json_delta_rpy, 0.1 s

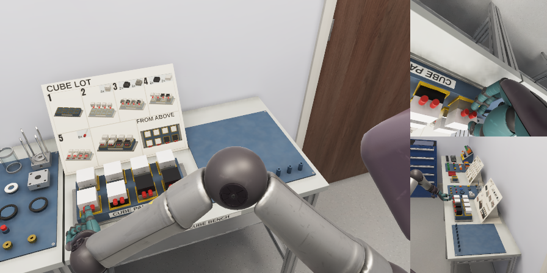R 506 520 884, 100 4 -2, -3 27 -96, 19, tips 15 30 125, 23 63 126, 6 64 126, -10 40 66, -21 39 60. Base. Camera -90 369 1602, 72 -22 -65, -31 -95 -2

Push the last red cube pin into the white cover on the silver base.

{"arm": {"position": {"x": 1.5, "y": -0.7, "z": 1.0}, "rotation": {"roll": 0.1, "pitch": -0.4, "yaw": -0.2}, "grip": 0.20}}
